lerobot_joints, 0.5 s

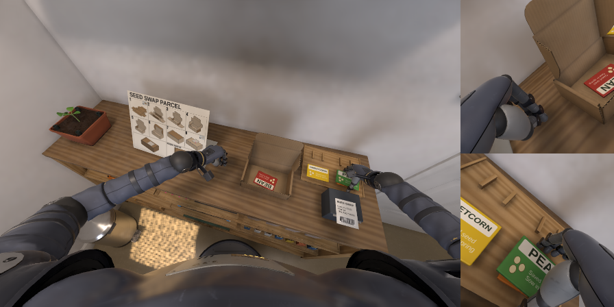R joints -7 61 -16 81 41 -31 32, 447 -551 846, -1 -2 -100, 95 -30 -1, 93, tips 15 -7 124, 21 101 125, 4 101 125, -13 102 122, -27 99 105. L joints 32 38 -64 106 32 -36 28, 481 29 937, 8 -29 -95, -76 60 -25, 0, tips 12 -50 121, 21 -47 124, 5 -53 125, -13 -50 121, -28 -53 109. Torso joints 849. Base. Head 0 56. Camera 121 0 1549, 56 0 -83, 0 -100 0
{"right_j1.pos": -6.7, "right_j2.pos": 60.8, "right_j3.pos": -16.3, "right_j4.pos": 80.7, "right_j5.pos": 40.7, "right_j6.pos": -31.4, "right_j7.pos": 31.9, "right_grip.pos": 97, "right_thumb_x.pos": 14.6, "right_thumb_y.pos": -7.5, "right_thumb_z.pos": 124.3, "right_index_x.pos": 21.3, "right_index_y.pos": 101.2, "right_index_z.pos": 125.3, "right_middle_x.pos": 3.8, "right_middle_y.pos": 100.6, "right_middle_z.pos": 125.1, "right_ring_x.pos": -12.7, "right_ring_y.pos": 101.6, "right_ring_z.pos": 122.0, "right_little_x.pos": -27.5, "right_little_y.pos": 98.7, "right_little_z.pos": 105.3, "left_j1.pos": 31.6, "left_j2.pos": 38.1, "left_j3.pos": -63.8, "left_j4.pos": 105.8, "left_j5.pos": 32.2, "left_j6.pos": -35.7, "left_j7.pos": 28.4, "left_grip.pos": 0, "left_thumb_x.pos": 12.5, "left_thumb_y.pos": -49.8, "left_thumb_z.pos": 120.8, "left_index_x.pos": 20.8, "left_index_y.pos": -46.8, "left_index_z.pos": 124.2, "left_middle_x.pos": 5.2, "left_middle_y.pos": -52.8, "left_middle_z.pos": 125.5, "left_ring_x.pos": -12.7, "left_ring_y.pos": -50.4, "left_ring_z.pos": 121.4, "left_little_x.pos": -27.7, "left_little_y.pos": -53.1, "left_little_z.pos": 109.3, "t1.pos": 849.3, "forward.pos": 0.0, "left.pos": 0.0, "turn_left.pos": 0.0, "pan.pos": 0.0, "tilt.pos": 55.9}

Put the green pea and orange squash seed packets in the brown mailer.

{"right_j1.pos": -7.9, "right_j2.pos": 59.7, "right_j3.pos": -14.5, "right_j4.pos": 81.3, "right_j5.pos": 37.1, "right_j6.pos": -31.8, "right_j7.pos": 34.7, "right_grip.pos": 87, "right_thumb_x.pos": 14.7, "right_thumb_y.pos": -1.4, "right_thumb_z.pos": 124.6, "right_index_x.pos": 21.3, "right_index_y.pos": 95.4, "right_index_z.pos": 125.6, "right_middle_x.pos": 3.8, "right_middle_y.pos": 95.4, "right_middle_z.pos": 125.1, "right_ring_x.pos": -12.7, "right_ring_y.pos": 94.7, "right_ring_z.pos": 121.9, "right_little_x.pos": -27.3, "right_little_y.pos": 96.0, "right_little_z.pos": 106.6, "left_j1.pos": 31.6, "left_j2.pos": 38.1, "left_j3.pos": -63.8, "left_j4.pos": 105.8, "left_j5.pos": 32.2, "left_j6.pos": -35.7, "left_j7.pos": 28.4, "left_grip.pos": 0, "left_thumb_x.pos": 20.8, "left_thumb_y.pos": -79.1, "left_thumb_z.pos": 101.5, "left_index_x.pos": 18.9, "left_index_y.pos": -28.5, "left_index_z.pos": 113.6, "left_middle_x.pos": 5.3, "left_middle_y.pos": -41.2, "left_middle_z.pos": 118.8, "left_ring_x.pos": -12.7, "left_ring_y.pos": -50.5, "left_ring_z.pos": 121.5, "left_little_x.pos": -27.5, "left_little_y.pos": -53.8, "left_little_z.pos": 109.3, "t1.pos": 849.3, "forward.pos": 0.0, "left.pos": 0.0, "turn_left.pos": 0.0, "pan.pos": 0.1, "tilt.pos": 55.9}
